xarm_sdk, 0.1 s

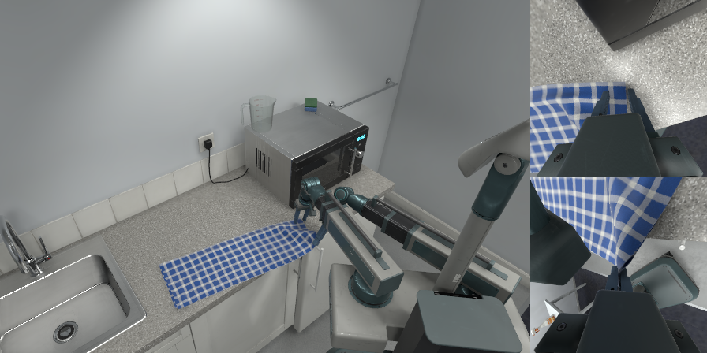R 317 347 958, -36 38 -85, 55 -65 -52, 3. L 473 419 926, 12 12 -98, 46 -89 -6, 34. Camera -704 448 2107, 78 9 -62, 12 -99 0
right.set_servo_cartesian([317.3, 346.9, 957.9, -148.4, 1.1, 41.0])
right.set_gripper_position(29)
left.set_servo_cartesian([473.1, 418.9, 926.0, -176.8, -9.5, 26.6])
left.set_gripper_position(360)

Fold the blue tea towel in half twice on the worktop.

right.set_servo_cartesian([317.2, 346.8, 957.7, -148.5, 1.1, 41.0])
right.set_gripper_position(4)
left.set_servo_cartesian([473.1, 418.7, 926.0, -176.8, -10.2, 26.7])
